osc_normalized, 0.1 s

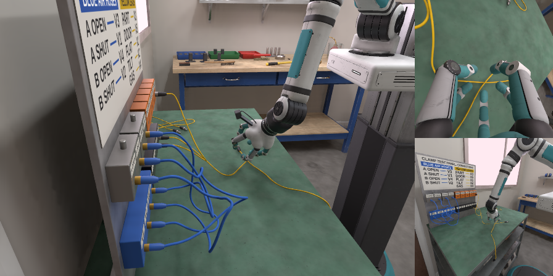R 512 176 77, 37 -55 -75, -92 -34 -21, 50, tips 0 -33 146, 31 -11 146, 20 27 146, -19 26 147, -32 -10 146. Base. Camera 638 1001 520, 1 -90 -45, -100 -1 1

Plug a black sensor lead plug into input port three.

[-0.006, -0.048, 0.006, -0.009, 0.009, -0.110, 0.37, 0.000, 0.000, 0.000, 0.000, 0.000, 0.000, 0.000, 0.000, 0.000, 0.000, 0.000, 0.000, 0.000, 0.000, 0.000, 0.000, 0.000, 0.000]
